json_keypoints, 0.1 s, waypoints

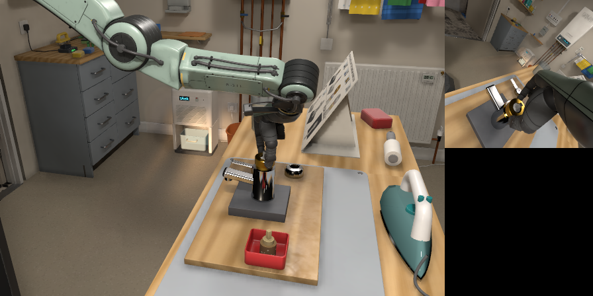R 681 -47 160, -1 6 -100, -13 99 6, 26, tips 19 25 149, 19 87 150, 8 54 76, -13 51 67. Base. Camera 522 -963 607, 6 91 -42, 100 -6 0
{"arm": {"points": [682.1, -54.8, 279.4, 684.2, -70.0, 158.2, 678.4, -24.2, 161.2], "thumb": [19.4, 25.1, 148.6], "index": [19.3, 87.0, 150.1], "middle": [8.3, 54.0, 76.1], "ring": [-13.4, 51.1, 67.3]}, "base": [0.0, 0.0, 0.000]}

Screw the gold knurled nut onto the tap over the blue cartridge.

{"arm": {"points": [682.4, -48.2, 280.9, 683.4, -60.3, 160.4, 679.4, -28.5, 161.5], "thumb": [20.4, 41.1, 145.5], "index": [21.7, 69.9, 146.8], "middle": [8.3, 53.0, 76.7], "ring": [-13.4, 51.2, 67.0]}, "base": [-0.3, 0.0, 0.000]}
